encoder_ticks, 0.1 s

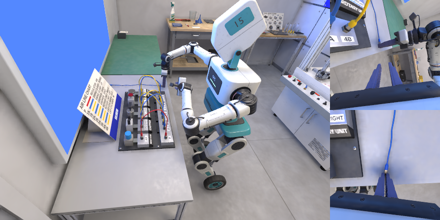R joints 92 76 -97 111 -91 85 46, 400 -383 12, 0 0 -100, -20 -98 0, 5. L joints 70 11 -84 112 -124 40 102, 318 -243 102, 3 -87 -49, -9 -49 87, 27. Torso joints 269. Base. Camera 587 862 816, -13 -75 -65, -99 12 6
3100,2916,944,3309,1013,3020,2576,5,2840,2168,1087,3327,635,2500,3211,27,269,0,0,2048

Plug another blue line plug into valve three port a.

3100,2917,945,3309,1017,3021,2571,0,2839,2167,1087,3326,634,2500,3212,27,269,0,0,2048
